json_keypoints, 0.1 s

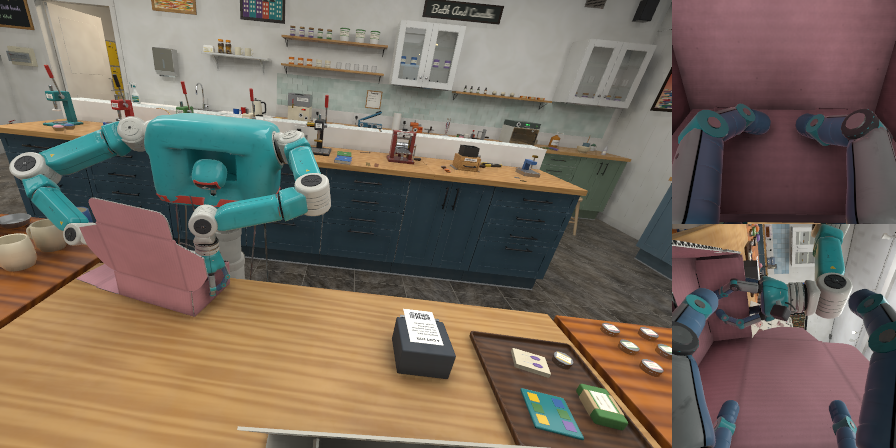R 368 -108 931, 23 97 9, 69 -23 69, 120, tips 0 -67 123, 66 0 123, 0 66 123, -66 0 123. L 427 109 832, 0 -1 -100, -86 -51 0, 27, tips 0 21 120, 23 0 121, 0 -19 120, -19 0 120. Base. Camera 1126 427 1387, -91 2 -41, -2 100 9
{"right": {"points": [340.2, -224.1, 920.0, 320.0, -91.7, 882.9, 416.4, -124.1, 979.2], "thumb": [0.0, -67.4, 123.4], "index": [66.5, 0.0, 123.4], "middle": [0.0, 66.0, 123.3], "ring": [-65.7, 0.0, 123.1]}, "left": {"points": [426.8, 109.7, 952.4, 406.8, 96.9, 832.5, 446.8, 120.9, 832.3], "thumb": [0.0, 21.2, 120.3], "index": [22.8, 0.0, 120.5], "middle": [0.0, -18.9, 120.2], "ring": [-19.3, 0.0, 120.3]}, "base": [0.0, 0.0, 0.000]}

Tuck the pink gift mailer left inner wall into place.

{"right": {"points": [339.8, -224.7, 915.2, 318.0, -91.9, 875.4, 418.2, -125.2, 975.8], "thumb": [0.0, -73.5, 120.4], "index": [66.4, 0.0, 123.5], "middle": [0.0, 66.1, 123.4], "ring": [-70.1, 0.0, 121.4]}, "left": {"points": [427.8, 110.5, 950.1, 419.1, 105.5, 830.1, 436.2, 115.8, 830.1], "thumb": [0.0, 9.9, 114.8], "index": [2.6, 1.0, 110.5], "middle": [1.0, -0.9, 110.1], "ring": [-1.3, 1.0, 110.2]}}
